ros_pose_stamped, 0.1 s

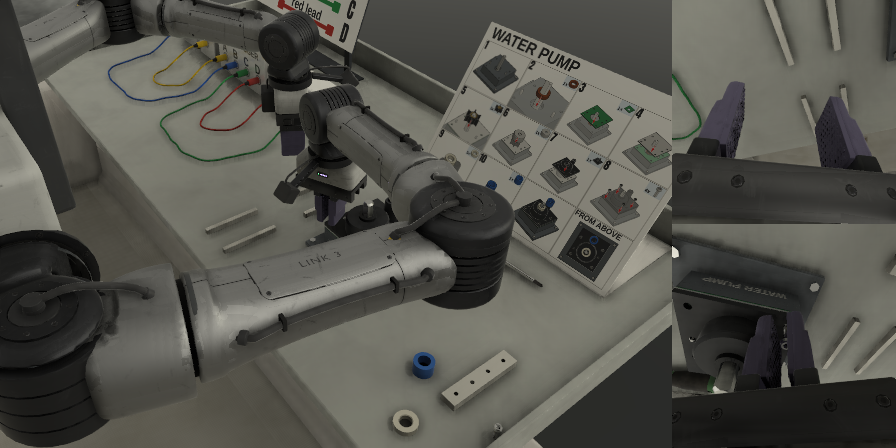R 486 6 82, 0 0 -100, -43 90 0, 10. L 520 166 126, 0 1 -100, -50 -87 0, 61. Base. Camera 31 -610 687, 47 62 -64, 80 -59 1
right_pose: {position: {x: 0.4862, y: 0.0062, z: 0.0823}, orientation: {x: -0.221, y: 0.975, z: 0.001, w: 0.001}}
right_gripper: {position: 0.0095}
left_pose: {position: {x: 0.5196, y: 0.1660, z: 0.1260}, orientation: {x: -0.966, y: 0.260, z: 0.002, w: 0.003}}
left_gripper: {position: 0.0605}
base: {forward: 0.0000, left: 0.0000, turn_left: 0.000}

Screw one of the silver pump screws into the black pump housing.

right_pose: {position: {x: 0.4862, y: 0.0062, z: 0.0717}, orientation: {x: -0.222, y: 0.975, z: 0.000, w: 0.001}}
right_gripper: {position: 0.0000}
left_pose: {position: {x: 0.5197, y: 0.1660, z: 0.1260}, orientation: {x: -0.966, y: 0.260, z: 0.002, w: 0.003}}
